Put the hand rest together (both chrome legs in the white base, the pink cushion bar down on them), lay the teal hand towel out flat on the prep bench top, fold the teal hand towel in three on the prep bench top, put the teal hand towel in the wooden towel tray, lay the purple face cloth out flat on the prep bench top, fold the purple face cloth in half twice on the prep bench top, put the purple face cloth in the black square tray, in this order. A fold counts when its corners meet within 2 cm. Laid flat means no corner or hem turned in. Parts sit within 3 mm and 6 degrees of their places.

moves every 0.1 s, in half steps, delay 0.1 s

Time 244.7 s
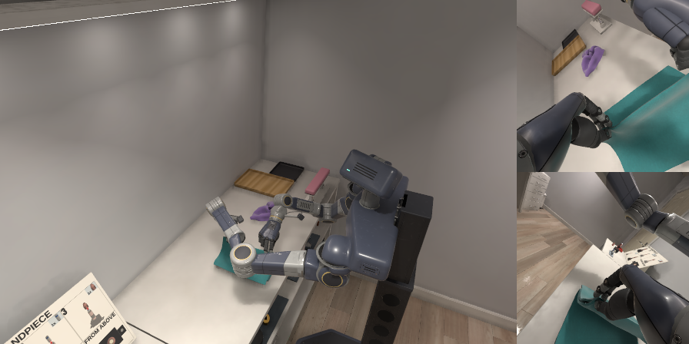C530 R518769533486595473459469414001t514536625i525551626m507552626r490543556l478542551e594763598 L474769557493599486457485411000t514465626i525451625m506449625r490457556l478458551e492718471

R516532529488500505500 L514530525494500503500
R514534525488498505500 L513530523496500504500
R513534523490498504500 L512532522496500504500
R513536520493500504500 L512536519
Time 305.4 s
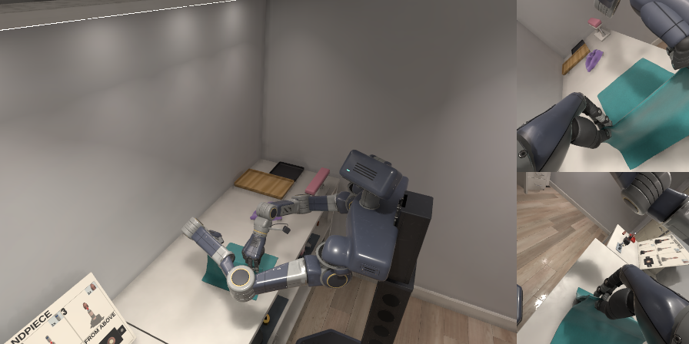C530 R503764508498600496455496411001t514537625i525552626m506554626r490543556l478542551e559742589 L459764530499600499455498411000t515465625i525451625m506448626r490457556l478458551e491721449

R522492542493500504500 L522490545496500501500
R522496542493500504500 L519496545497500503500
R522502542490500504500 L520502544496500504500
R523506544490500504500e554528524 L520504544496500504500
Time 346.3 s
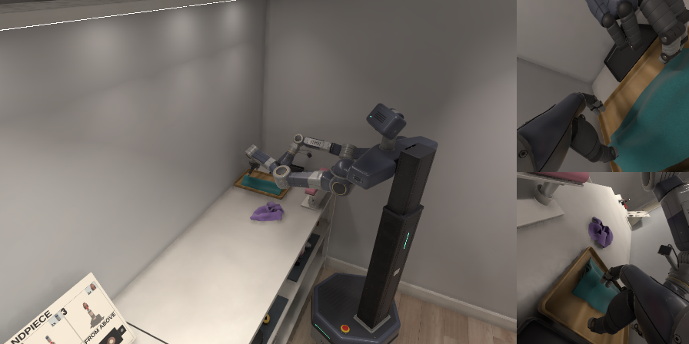C530 R543775711467594512457496410068t515505624i524588625m506588625r490540566l478539559e638730700 L499773718472594519454504411070t515496624i524411625m506411625r490460566l478461560e537724619

R504500499
Rt500503500i500497500m500497500 Lt500498500i500503500m500503500
R502498496t500505500i500495500m500495500 L503500497t500495500i500506500m500505500
R500498494t500505500i500495500m500495500 L502502496m500505500
R498496489t500503500i500499500m500499500 L502504493t500495500i500506500m500505500
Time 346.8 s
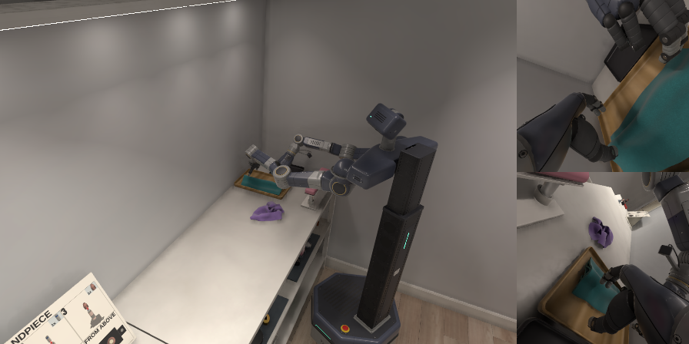C530 R543775711467594512457496410063t515507624i524586625m506586625r490540566l478539559e638730700 L499773718472594519454504411065t515494624i523414625m506414625r490460566l478461560e537724619

R494498481501500499500t500507500i500497500m500497500r500501498l501500499 L500506492503500500500t500496500m500504500
R491500475t500501500i500499500m500499500r500501500l500500501 L501508489t500496500m500503500
R491500473503502500500t500505500i500496500m500497500r500500499l501500500 L498510486503500500500t500497500i500502500
R491500473504502499500t500498500i499500500m500501500r500500501l500500501 L498512486503502497500t500499500i500501500
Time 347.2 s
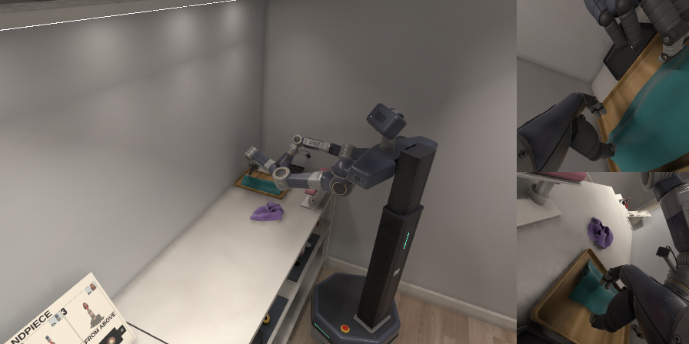C530 R541775708468594512457497410054t515513624i524582625m506582625r490541565l479539559e637730698 L499774716472594520454505411055t515489624i523419625m506419625r490460566l478461560e537725617

R493500474i500501500m500501500 L499512487503502497500t500498500i500501500m500502500
R493500474i500501500m500501500 L499512487t500499500i500499500m500501500
R493504474503502500500 L498514486503500500500
R491506473 L498514489m500499500
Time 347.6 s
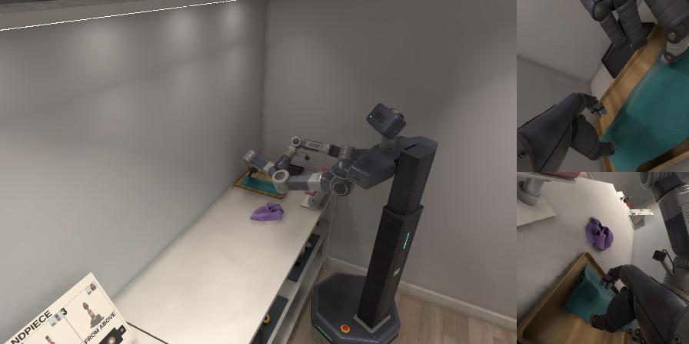C530 R539776702469594515456499410055t515512624i523582625m506583625r490541566l479539560e636731697 L498778714473594522453507412051t515487624i523420625m506420625r490460566l478461560e536728615

R493508474501500499500 L499514490501502499500
R494514481 L500516494501502499500
R498520489 L503518497
R502526493 L504516499
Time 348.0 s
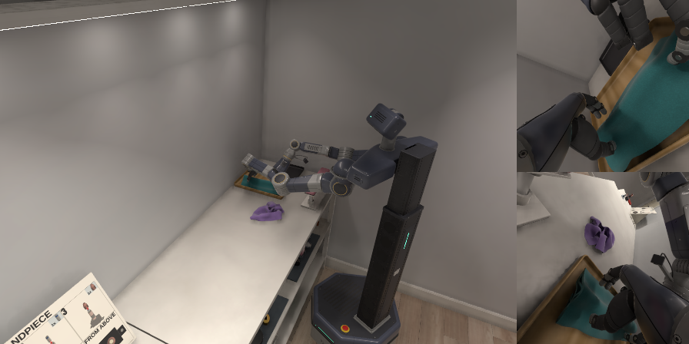C530 R536778697470594516456501410056t515512624i524582625m506583625r490541566l479539560e634732695 L497781712474594524453509412052t515487624i523420625m506420625r490460566l478461560e537731614

R503528494 L503514500
R503526497 L501514499
R501522499 L504512499
R501516499 L504510499
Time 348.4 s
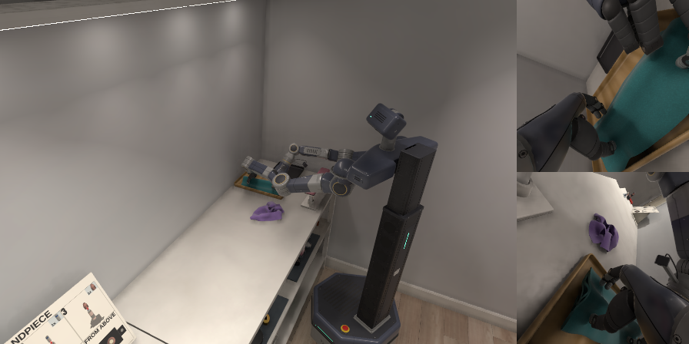C530 R536784696470594516456501410056t515512624i524582625m506583625r490541566l479539560e634735693 L496785712474594524453509412052t515487624i523420625m506420625r490460566l478461560e538732615

R503508500 L504506499
R503504500
L503502497
hold
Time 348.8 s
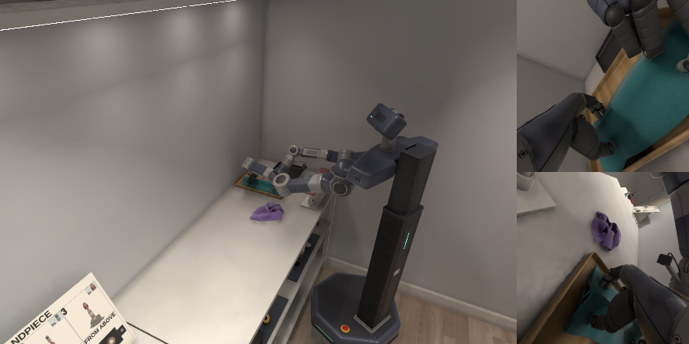C530 R535787696470594516456501410056t515512624i524582625m506583625r490541566l479539560e633735692 L497786712474594524453509412052t514487624i523420625m506420625r490460566l478461560e538733615

hold
Rt500503500i500498500m500498500 Lt501498500i500502500m500503500
Rt500505500i500495500m500495500 Lt501495500i500505500m500505500
Rt500505500 Lm500505500
Rt500505500i500495500m500495500 Li500505500m500505500
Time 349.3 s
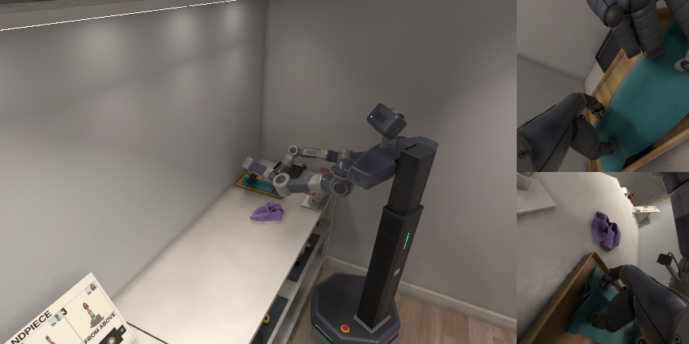C530 R535787696470594516456501410051t515514624i523580625m506580625r490541566l479539560e633735692 L497787712474594524453509412047t514485624i523422625m506423625r490460566l478461560e538733615

Rt500504500i500495500m500495500 Lt501496500i500505500m500505500
Rt500504500i500495500m500495500 Lt501496500m500505500
Rt500504500i500495500m500495500 Lt501496500i500505500m500505500
Rt500504500i500495500m500495500 Lt501495500i500505500m500505500
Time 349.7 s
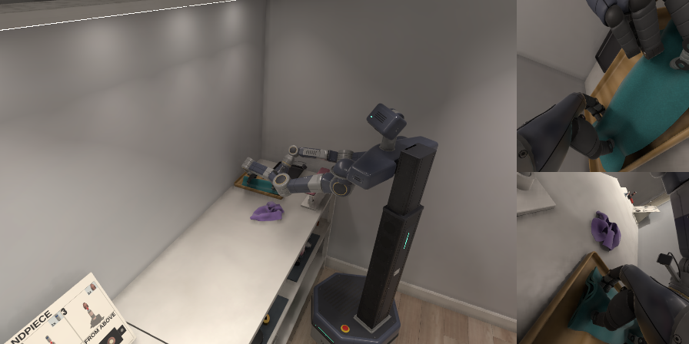C530 R535787696470594516456501410041t515518624i523575625m506574625r490541566l479539560e633735692 L497787712474594524453509412039t514483624i523427625m506429625r490460566l478461560e538733615

Rt500505500i500495500m500495500 Li500505500m500505500
Ri500495500m500495500 Lt501495500i500505500m500505500
Rt501505500i500494500m500495500 Lt501495500i500505500m500505500
Rt501506500i500494500m500495500 Lt501494500i500505500m500506500
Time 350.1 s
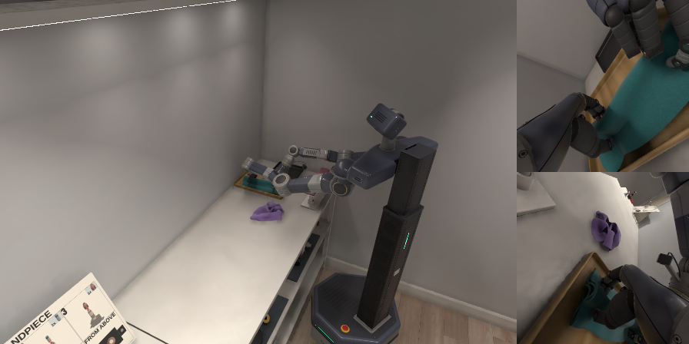C530 R535787696470594516456501410033t514521625i523571626m506568626r490541566l479539560e633735692 L497787712474594524453509412032t513480624i524432626m506435626r490460566l478461560e538733615

Ri500494500m500494500 Lt502494500i500506500m500506500
Rt501507500i500493500m500494500 Lt502493500i500506500m500506500
Rt501507499i500493499m500494499 Lt502493499i500507499m500507499
Rt501507499i500492499m500493499 Lt501497499i500508499m500507499
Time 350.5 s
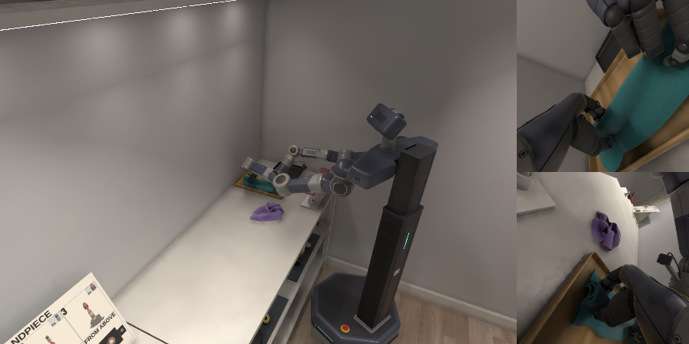C530 R535787696470594516456501410024t514525625i523566626m506563626r490541566l479539560e633735692 L497787712474594524453509412024t514477625i524437626m506440626r490460566l478461560e538733615

Rt501508499i500492499m500493499 Li500507499m500507499
Rt501502499m500493499 Li500506500m500507499
Ri500498499m500493499 Lt501497500i499507500m500507499
Rm500492499 Li499507499m500502499
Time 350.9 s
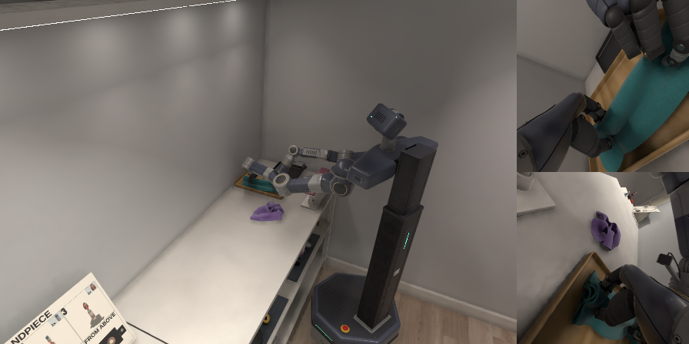C530 R535787696469594516456501410020t514525625i524561626m507559627r490541566l479539560e633735692 L497786712474593524453509412020t514479624i524442626m507445627r490460566l478461560e538733615

Rm499492499 Li499509499
Rt501506499i500497499m499496498 Li500509498
Rt502511498i499495499m499495497r500500499l500500499 Lt502491499i499505498m499505498
Rt502515497i499493498m499494496r500500497l500500497 Lt502487498i498506497m499508497r500500498l501499498
